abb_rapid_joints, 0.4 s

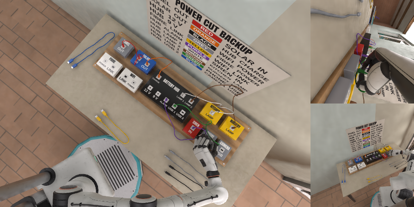R joints 30 63 66 -75 -102 11, 785 -109 70, 80 43 -42, -43 90 8, 1, tips 24 49 154, 26 82 156, 9 62 104, -14 57 93, -30 55 84. Torso joints 487. Base. Camera 529 49 1277, 7 13 -99, 86 -51 0
MoveAbsJ [29.8,63.4,66.4,-75.1,-101.9,11.0], vmax, fine, tool0;
g_MoveTo 1.5;
Set_thumb [24.4,48.9,154.4];
Set_index [25.8,81.8,156.5];
Set_middle [9.3,61.5,104.0];
Set_ring [-13.9,57.3,92.5];
Set_little [-30.2,55.5,83.7];
Set_torso [487.2];
Set_base [0.0,0.0,0.0];

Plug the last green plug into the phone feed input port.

g_MoveTo 0.0;
Set_thumb [26.3,65.1,146.6];
Set_index [28.7,66.4,147.8];
Set_middle [9.4,61.7,95.8];
Set_ring [-13.8,57.7,85.6];
Set_little [-28.8,56.5,78.0];
